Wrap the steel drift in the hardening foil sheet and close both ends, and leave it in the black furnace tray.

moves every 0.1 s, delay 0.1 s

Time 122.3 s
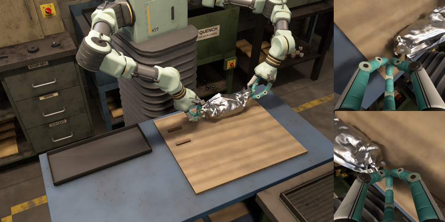C540 R523718503543588518419547466005t500490646i509505647m491505646e438629480 L584714529457588482418453466005t500511647i509495647m491495647e616650609

R511496506 L486496495
R511496505 L486496495
R511496504e514497501 L485496494
R510496504 L485496494
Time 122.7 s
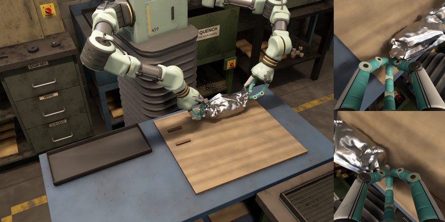C540 R526717504544588518419547466005t500490646i509506647m491505646e442629480 L581713527457588482418453466005t500511647i509495647m491495647e615650607

R509495504500500501500 L484497493501500500500
R509494504499500501500 L485497493501500499500e496496486
R509492504499500502500 L485498493501500498500
R509491504 L485498493
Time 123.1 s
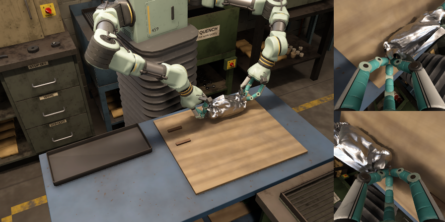C540 R530716505543588518418547466005t500490646i509506647m491505646e445628481 L576713525457589482418453466005t500511647i509495647m491495647e615650604

R509491504499500502500 L485498493501500498500
R509493504499500502500 L486499493501500498500
R510494504499500502500 L486499493501500498500
R511496504499500502500 L486499493501500498500
